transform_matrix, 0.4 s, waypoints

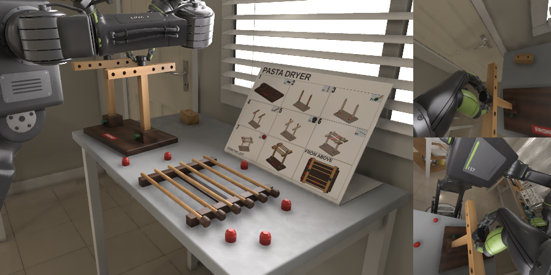R 394 -77 293, 0 0 -100, -79 61 0, 29, tips 15 25 124, 24 68 126, 6 68 125, -10 40 66, -21 39 60. L 423 150 295, 0 0 -100, -93 -37 0, 29, tips 15 -24 124, 24 -68 125, 7 -68 125, -10 -41 66, -21 -40 59. Base. Camera -296 -926 401, 72 61 -33, 65 -76 0
right matrix: -0.608 -0.794 -0.001 0.394 -0.794 0.608 0.004 -0.077 -0.003 0.003 -1.000 0.293; gripper: 0.029; thumb: 0.015 0.025 0.124; index: 0.024 0.068 0.126; middle: 0.006 0.068 0.125; ring: -0.010 0.040 0.066; little: -0.021 0.039 0.060
left matrix: 0.372 -0.928 -0.004 0.423 -0.928 -0.372 0.000 0.150 -0.001 0.004 -1.000 0.295; gripper: 0.029; thumb: 0.015 -0.024 0.124; index: 0.024 -0.068 0.125; middle: 0.007 -0.068 0.125; ring: -0.010 -0.041 0.066; little: -0.021 -0.040 0.059
base: 0.000 0.000 0.000

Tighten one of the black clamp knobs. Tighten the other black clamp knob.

right matrix: -0.784 -0.621 -0.002 0.393 -0.621 0.784 0.003 -0.077 0.000 0.003 -1.000 0.293; gripper: 0.010; thumb: 0.018 0.055 0.113; index: 0.022 0.053 0.121; middle: 0.005 0.056 0.120; ring: -0.010 0.040 0.063; little: -0.021 0.039 0.057
left matrix: 0.130 -0.991 -0.006 0.423 -0.991 -0.130 0.001 0.150 -0.002 0.006 -1.000 0.295; gripper: 0.010; thumb: 0.018 -0.054 0.114; index: 0.022 -0.053 0.120; middle: 0.005 -0.056 0.119; ring: -0.010 -0.041 0.063; little: -0.021 -0.040 0.056
base: 0.000 0.000 -0.001
